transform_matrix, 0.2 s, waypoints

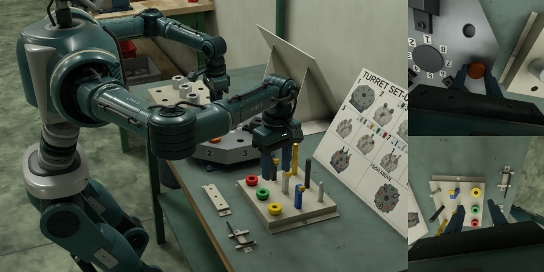R 429 -401 153, 0 0 -100, -97 -25 0, 50. L 463 89 97, 0 0 -100, 1 100 0, 36. Base. Camera -49 -1308 798, 28 84 -47, 94 -34 -4
right matrix: 0.252 -0.968 0.000 0.429 -0.968 -0.252 -0.003 -0.401 0.003 0.001 -1.000 0.153; gripper: 0.050
left matrix: -1.000 0.006 0.003 0.463 0.006 1.000 -0.002 0.089 -0.003 -0.002 -1.000 0.097; gripper: 0.036
base: 0.000 0.000 0.000

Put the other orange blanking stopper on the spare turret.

right matrix: 0.252 -0.968 0.000 0.429 -0.968 -0.252 -0.003 -0.401 0.003 0.001 -1.000 0.152
left matrix: -1.000 0.007 0.003 0.463 0.007 1.000 -0.003 0.089 -0.003 -0.003 -1.000 0.095; gripper: 0.026
